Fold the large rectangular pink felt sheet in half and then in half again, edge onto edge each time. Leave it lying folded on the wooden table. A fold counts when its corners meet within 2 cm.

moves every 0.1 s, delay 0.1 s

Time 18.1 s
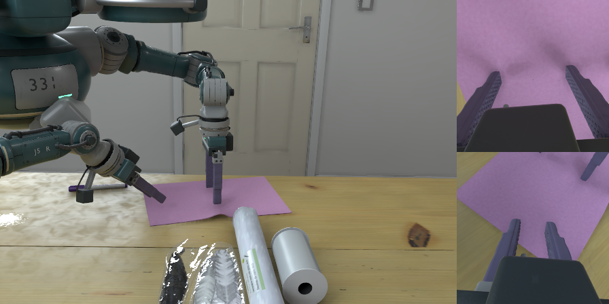C519 R464602474549571551573500431030e397556403 L494607489500600500523500403080e482545544

L500488500
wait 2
L500500500
hold
L502500494501500500460e504500492
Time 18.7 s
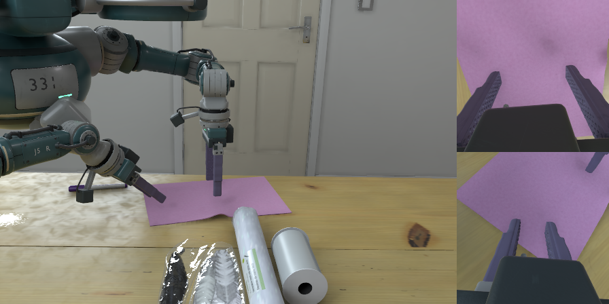C519 R465602474549571551573500431030e397556403 L494603489500600500523500403080e483544544

L504500483501500500460
L507499472502499500460
L508499466502499501500
L509499465502499501463
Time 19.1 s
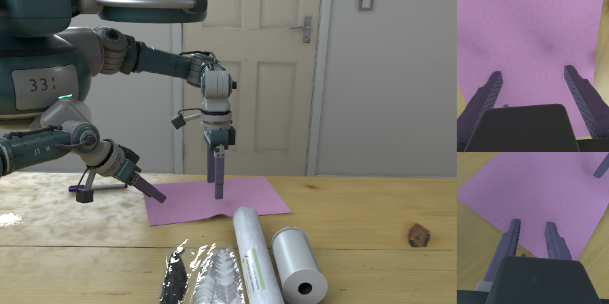C519 R465602474549571551573500431030e397556403 L495603484500600501523501403072e485546538

L509499465502499500500
L508499468
L506499473501499500500
L505499481501500500500
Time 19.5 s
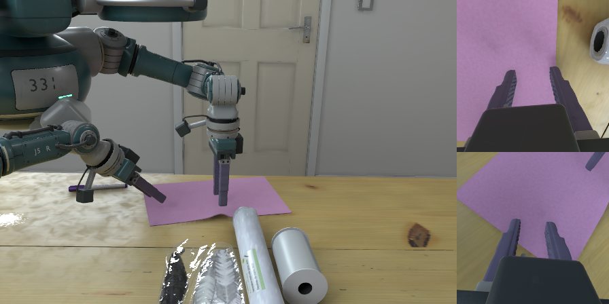C519 R465602474549571551573500431030e397556403 L499603471499600504525505403038e487549522

hold
L501500497
hold
hold
